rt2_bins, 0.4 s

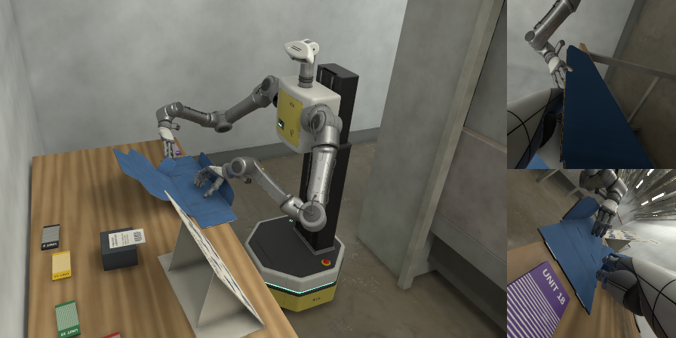R 655 -253 10, 45 26 -86, -14 97 22, 38, tips 30 104 101, 29 155 105, 5 162 115, -19 156 105. L 563 94 19, 64 -4 -76, -7 99 -10, 59, tips 12 -13 134, 25 -89 136, 7 -89 135, -11 -90 132. Base. Camera 1030 1543 1009, -38 -78 -50, -91 41 5

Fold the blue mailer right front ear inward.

0 79 102 123 127 157 116 165 128 128 128 128 128 128 128 125 131 128 128 128 128 128 128 128 128 128 91 128 128 127 128 128 128 128 128 128 128 128 128 128 128 128
